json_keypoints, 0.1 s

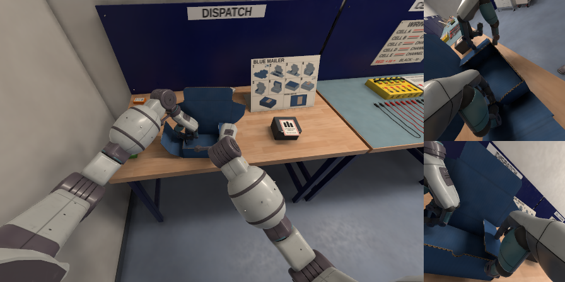R 623 -39 90, 35 -7 -93, 91 -21 36, 42, tips 20 15 153, 21 100 155, 9 54 89. L 687 166 31, 6 20 -98, -8 98 20, 0, tips 26 -44 133, 29 -64 134, 9 -56 79. Base. Camera 102 4 695, 65 3 -76, 5 -100 0
{"right": {"points": [581.3, -30.2, 202.5, 595.3, -32.2, 79.4, 651.4, -45.1, 101.4], "thumb": [19.7, 15.0, 153.4], "index": [21.3, 99.8, 155.0], "middle": [8.7, 54.3, 89.1]}, "left": {"points": [679.5, 142.2, 148.5, 686.5, 176.3, 33.2, 688.0, 156.7, 29.3], "thumb": [26.4, -44.3, 132.9], "index": [28.8, -64.1, 134.2], "middle": [8.9, -56.0, 78.6]}, "base": [0.0, 0.0, 0.000]}

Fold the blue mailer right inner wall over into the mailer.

{"right": {"points": [588.2, -26.3, 200.1, 606.6, -31.4, 79.3, 649.2, -42.0, 95.3], "thumb": [22.0, 20.1, 153.4], "index": [22.5, 97.0, 154.9], "middle": [8.7, 54.3, 86.0]}, "left": {"points": [680.4, 141.8, 140.1, 686.5, 177.1, 25.2, 687.9, 157.6, 21.0], "thumb": [27.0, -60.2, 124.6], "index": [30.7, -49.2, 125.8], "middle": [8.9, -56.0, 78.5]}, "base": [0.1, 0.1, 0.000]}
